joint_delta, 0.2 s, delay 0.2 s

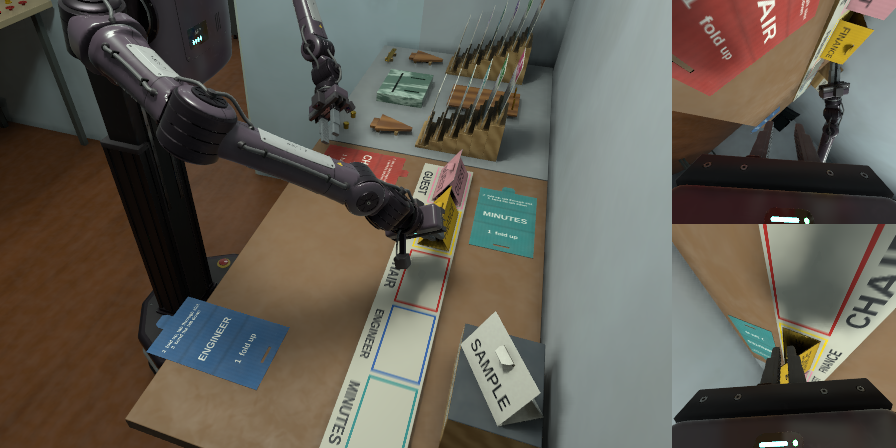R joints 79 30 -115 65 -13 15 35, 673 -83 67, 41 59 -70, -86 0 -51, 9. L joints 30 83 -86 119 6 25 -9, 355 145 115, 36 -87 -34, 69 0 73, 30. Torso joints 778. Base. Camera 727 -888 783, -24 71 -66, 94 33 0

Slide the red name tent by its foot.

R554592519719401370578501 L421551445494639582378500 B500500500
